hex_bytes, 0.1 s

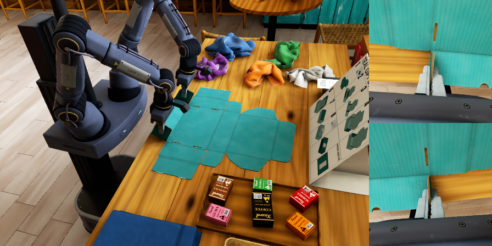R -151 747 894, -17 98 6, -34 0 -94, 2. L -65 747 1128, -18 98 7, -35 0 -94, 2. Base. Camera 808, -5 63 78, 100 9 0

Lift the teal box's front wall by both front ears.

82E8017F07FB7217FCFFF82E8017F37F573F800FFF800800800
